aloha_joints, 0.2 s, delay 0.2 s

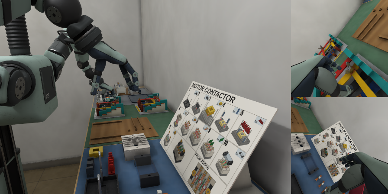R joints 168 75 61 130 84 -22 -49, 368 -295 304, -1 0 -100, 95 30 0, 81, tips 13 -10 103, 18 89 104, 3 90 105, -11 90 102. L joints 152 29 -62 128 -45 6 -57, 335 457 93, 0 0 -100, -100 -3 0, 31, tips 12 -9 104, 13 -68 105, 6 -37 62, -9 -34 55. Torso joints 743. Base. Camera 367 -780 394, 16 96 -23, 98 -17 -4
[2.650, 0.500, -1.077, 2.227, -0.779, 0.097, -0.994, 0.39, 0.012, -0.009, 0.104, 0.013, -0.068, 0.105, 0.006, -0.037, 0.062, -0.009, -0.034, 0.055, 2.937, 1.303, 1.066, 2.263, 1.471, -0.391, -0.861, 1.00, 0.013, -0.010, 0.103, 0.018, 0.089, 0.104, 0.003, 0.090, 0.105, -0.011, 0.090, 0.102, 0.743, 0.000, 0.000, 0.000]

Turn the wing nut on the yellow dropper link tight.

[2.648, 0.497, -1.071, 2.226, -0.776, 0.100, -0.989, 0.39, 0.013, -0.009, 0.104, 0.013, -0.069, 0.105, 0.005, -0.037, 0.062, -0.008, -0.034, 0.055, 2.937, 1.303, 1.065, 2.262, 1.471, -0.391, -0.862, 1.00, 0.013, -0.010, 0.103, 0.018, 0.089, 0.104, 0.003, 0.090, 0.105, -0.011, 0.090, 0.102, 0.743, 0.000, 0.000, 0.000]
